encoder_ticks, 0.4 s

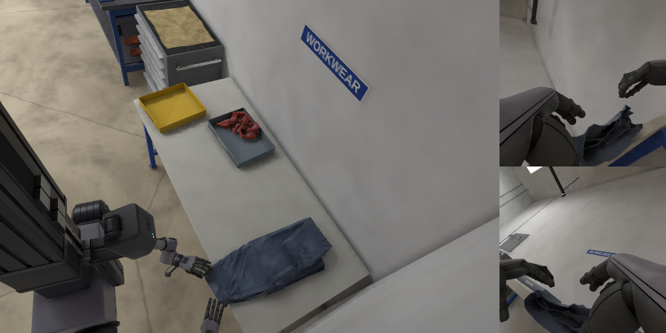R joints 2 11 64 120 -74 -118, 417 -92 818, 41 79 -47, 22 41 88, 96, tips 15 -9 124, 26 102 126, 5 102 125, -16 102 122, -38 96 106. L joints 2 5 45 142 -73 -147, 422 74 791, 72 -61 -32, -25 20 -95, 96, tips 15 8 124, 26 -102 125, 5 -102 125, -16 -102 121, -39 -98 105. Torso joints 538. Base. Camera 273 -341 2415, 29 51 -81, 94 -29 16
2069,2168,2774,3410,1208,703,96,15,-9,124,26,102,126,5,102,125,-16,102,122,-38,96,106,2076,2104,2555,3668,1212,379,96,15,8,124,26,-102,125,5,-102,125,-16,-102,121,-39,-98,105,538,0,0,2048

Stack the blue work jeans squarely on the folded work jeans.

2069,2169,2774,3410,1207,703,96,15,-9,124,25,101,125,5,102,125,-16,102,122,-39,99,104,2135,2094,2477,3663,1198,363,96,15,9,124,25,-102,125,5,-103,125,-15,-102,122,-39,-99,105,538,0,0,2048
